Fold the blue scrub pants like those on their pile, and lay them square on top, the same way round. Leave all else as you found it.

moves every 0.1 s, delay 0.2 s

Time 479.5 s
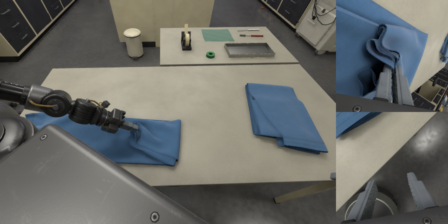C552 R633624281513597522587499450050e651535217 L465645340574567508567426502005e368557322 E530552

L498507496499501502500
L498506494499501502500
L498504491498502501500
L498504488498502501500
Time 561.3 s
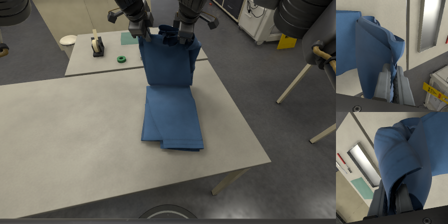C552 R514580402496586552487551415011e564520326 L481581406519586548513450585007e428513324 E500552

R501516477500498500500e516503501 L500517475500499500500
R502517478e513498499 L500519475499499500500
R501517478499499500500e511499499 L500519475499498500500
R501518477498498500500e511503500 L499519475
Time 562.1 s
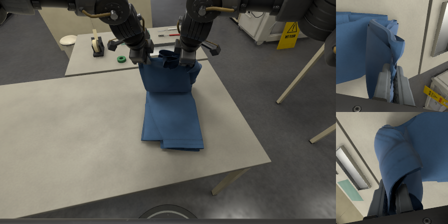C552 R515593385493586550490549414011e574522327 L481594388518586547510451586007e419516323 E500552

R501521477 L501522474
R500521477499499500500 L501522474498499500500
R500522478499499500500 L500521475498498500500
R499521478498498501500 L500521476
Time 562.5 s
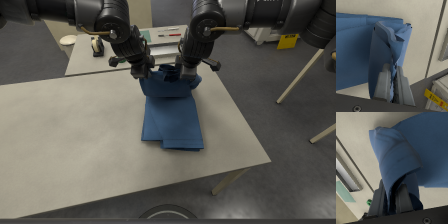C552 R515603375492587549492548413011e577528328 L481604377516587547508452587007e417519324 E500552

R500521477498498501500 L500521476499499500500
R500521477498499500500 L500520475498499500500
R500521476498499500500e499509502 L500520475497499500500
R499520477497499500500 L500520476
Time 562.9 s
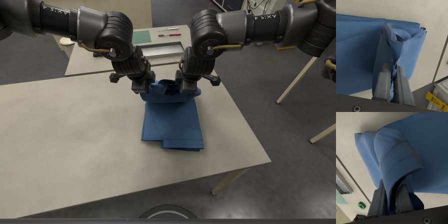C552 R515612366490588547494547412011e579533329 L481612367515588546506453588007e417523326 E500552

R500519478497498500500 L500520477498499500500e507506503
R501519479e497505501 L500519477498499501500e508508504
R501518479498499500500e494499501 L501518478498499501500e508509504
R501517480498499500500e494500501 L501517479498499500500e506512504
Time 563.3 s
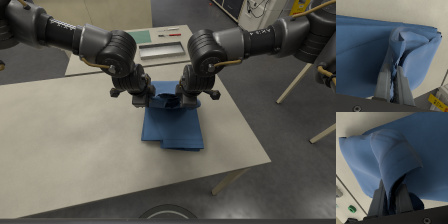C552 R515620357490589544496544410011e578536329 L481621358515589543504456590007e420526327 E500552

R501516481498499500500e497506501 L500517481498499500500e506509503
R501515482498499500500e498508501 L500516482498499500500
R501513485498499500500 L500514485498499500500
R500512487498499500500 L500512486498499500500
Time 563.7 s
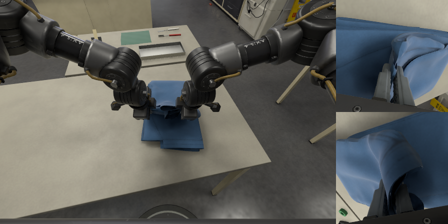C552 R515626350489590542497542409011e576537330 L481627351514590541503458591007e422530328 E500552

R500511488498500500500 L500511487498500500500
R500510488498500500500 L500510488498500500500
R500509490498499500500 L500509490498500500500
R500508491498499500500 L500508491
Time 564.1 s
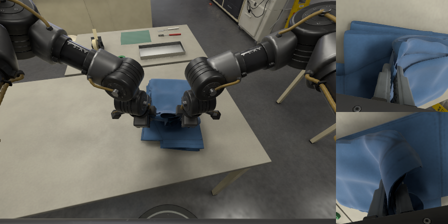C552 R515632345489591540498540408011e575541330 L481632344513591539502460592007e424534329 E500552

R500508492498500500500 L500507492499500500500
R500506493 L500506493499500500500
R500504496499500500500 L499504495
L499502497499500500500
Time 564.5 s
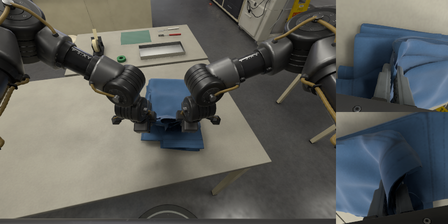C552 R515635341489592538498538407011e574543331 L481636341513592538502462592007e424536330 E500552

L500500499
R500499499
hold
hold
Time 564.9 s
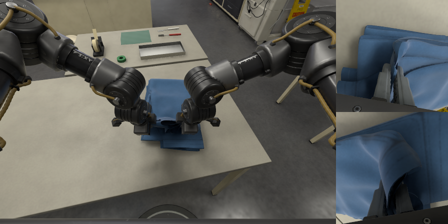C552 R515636341488592537498537407011e575544331 L481636340513592537502462593007e424537330 E500552

hold
R500500498 L500500498500499500500
R500500497500499500500 L500501496
R500501496 L499502494
R500501495500498500500 L499502493499499500500
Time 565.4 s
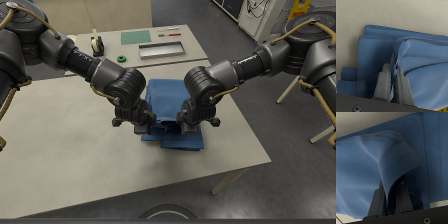C552 R515636340488592537498538407011e575544331 L481636340513592537501462593007e425537330 E500552

R500502495 L499502492499498500500
R500502495500498500500 L500502492
R500502494 L500502491500498501500
R500502494499498500500 L500502491500498501500
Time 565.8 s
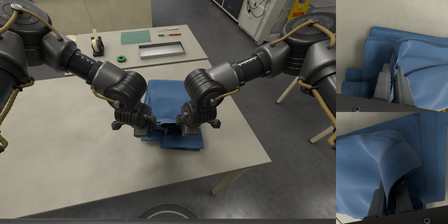C552 R515637339487592538501538407011e575544331 L481638337512592537499462593007e426537330 E500552

R500502494 L499502492500498500500
R500502495500498500500 L499502493499498500500
R499501496 L499502493499498500500
R500501497500499500500 L500502494
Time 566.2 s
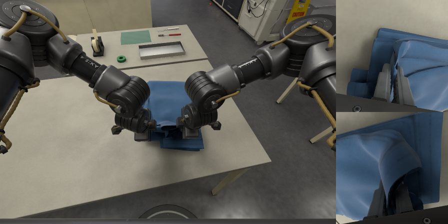C552 R515638337486592537503538407011e575545331 L481639335511592538497462593007e429538331 E500552

hold
hold
hold
hold
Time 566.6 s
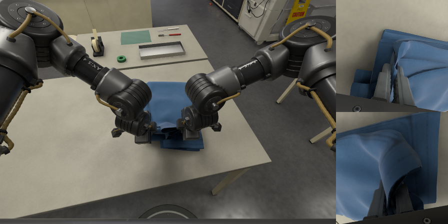C552 R515638336486592537504538407011e575546331 L481639333510592538496462593007e431539331 E500552

hold
R500501498499500500514 L500499498499500500514
R500501496497500500520 L500499498497500500512
R499501495496500500500 L500499497496500500500
R499500496496500500523 L500499498496500500511
R499501495496500500500 L500500497497500500500
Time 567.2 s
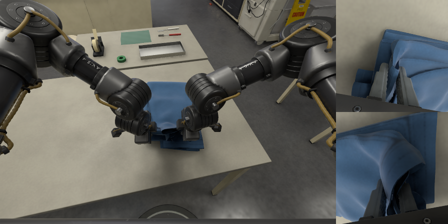C552 R515638335486593534504535406031e575546331 L481639333510593535496465594019e429538331 E500552

R500501495496500500510 L500500498497500500513
R500501494496500500500 L500500497497500500500
R500500495496500499511 L500500497497500500506e497498500
R500500494496500499500 L500500496497500500500e498497500
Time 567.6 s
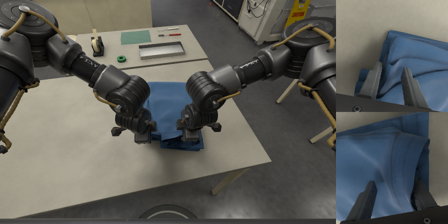C552 R515639333486595529504530405051e576546331 L481639332510595531496469595032e428538331 E500552

R500500494496500500509 L500500496497500500507e497498500
R500501493496500500500 L500501496497500500500e495500500
R501500493497500500511 L500500496497500499506e497499499
R501500493497500500500 L500500495497500500500e496500500
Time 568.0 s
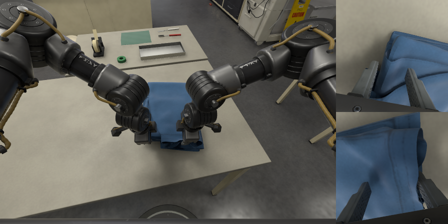C552 R515640331487596524504525403071e576547331 L481640330511596527496473596045e427538331 E500552

R501499493496500500509 L500500495497500500506e497500500
R500499493496500500500 L500500496497500500500e497500500
R501500493496500500509 L500501496496500500505e496500500
R501500493496500500500 L500500495e497499500
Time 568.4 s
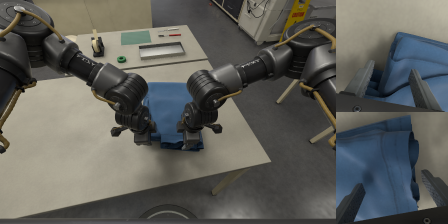C552 R515639328487597519504520402092e577546331 L481640328511597523496477597057e426538331 E500552

R501500492 L500499495497500500500
R501500491498500499500 L500499494
R501497492 L500497494
R501496491 L499496493
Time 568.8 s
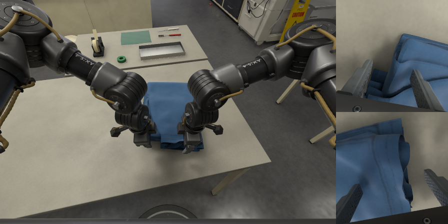C552 R516639325487598515504516401101e577547331 L481640327511598519496481598062e425538330 E500552

R501495490 L499494494499500500500
R502494490 L499493493
R502493490 L499493493
R502492491 L499493493
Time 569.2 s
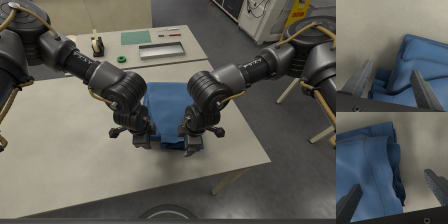C552 R516638321488598515504515401101e576545331 L481638324511598518496482598062e426536330 E500552

R502491491 L498491493499500500500
R502489491 L497489493
R503487491 L497487494
R504485491e500483498 L497485494
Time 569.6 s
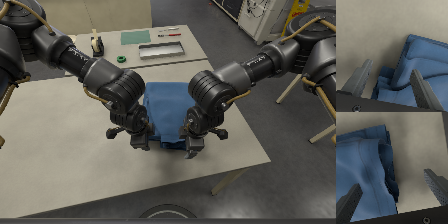C552 R517634317488598515504516401101e576542331 L480634321511598517496483598062e425533330 E500552

R505484492e500481497 L497483495
R505483492 L496481494
R505483492 L496481494
R503488495 L498488496
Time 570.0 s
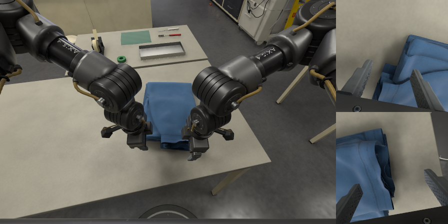C552 R519627314488598515504516401101e576535330 L479628319511598518496483598062e424527328 E500552

hold
L500500500
hold
hold
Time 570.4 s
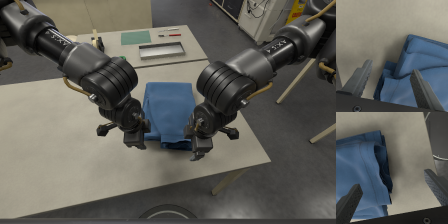C552 R520624313488598515504516401101e576532329 L478624318511598517496483598062e424524327 E500552

R504495500500500500504 L497495500500500500509
R508489501 L493490500500500500521
R513485503501500501500 L489485501
R516484503501500501503 L486484501500501499516e481484490
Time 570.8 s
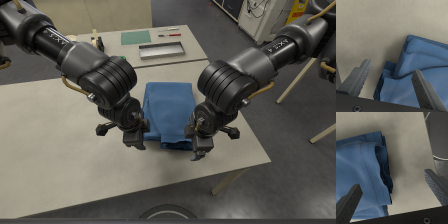C552 R521623313488598515504515401105e579530328 L477623318511598517496483598082e422522326 E500552

R520483504 L483483502e478484488
R522483506 L481483502500500500513e473486489
R525484507501501500500 L477484503500500500500e470489487
R528486507 L474486504
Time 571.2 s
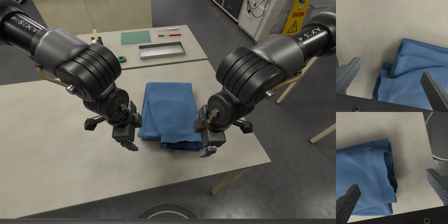C552 R529616315487598516504516401108e589525325 L470616319512598517497483598110e413516322 E500552

R532488508 L471488505
R535489509 L468489505
R539489510 L466490506
R541490511 L464491507
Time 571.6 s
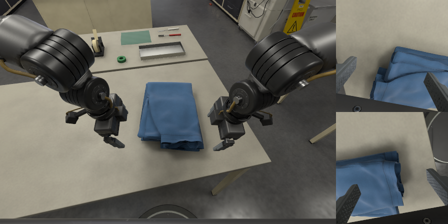C552 R541611318487598517503517402108e606523318 L459611321512598517497483598110e398514316 E500552

R541492512e545501469 L463492507
R541494513 L461493508
R540496513 L463495508
R538497512 L465497508
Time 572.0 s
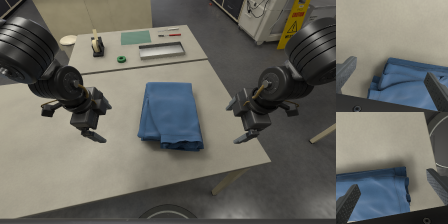C552 R557607323486598517503517402108e625524305 L444608323512598517497483599110e380515306 E500552

R535499510 L469498507e474505477
R529499509 L474499506
R518500505 L484499504
hold
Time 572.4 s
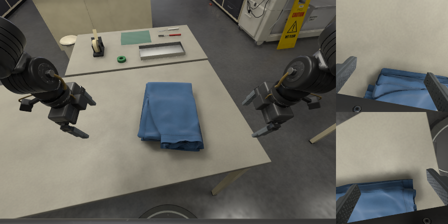C552 R571607327486598517503517402108e636527295 L432606326512598517497483599110e369518297 E500552

R501500501
hold
hold
L500500499
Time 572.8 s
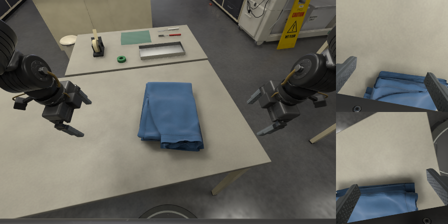C552 R573607328487598517503517402108e637528294 L430606327512598517497483598110e368518295 E500552

hold
hold
hold
hold
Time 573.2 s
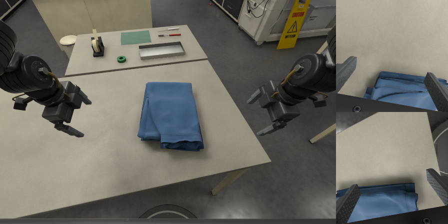C552 R573606328487598517503517402108e637528294 L430606327512598517497483598110e368518296 E500552

hold
hold
hold
hold
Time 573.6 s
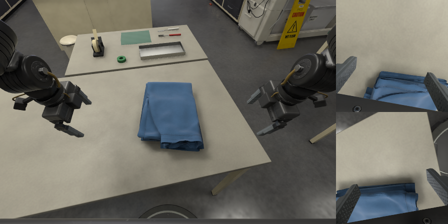C552 R573606328487598517503517402108e637528294 L430606327512598517497483598110e368518296 E500552

hold
hold
hold
hold
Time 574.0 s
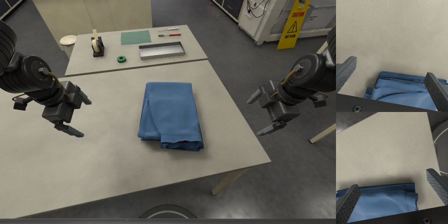C552 R573606328487598517503517402108e637528294 L430606327512598517497483598110e368518296 E500552

done
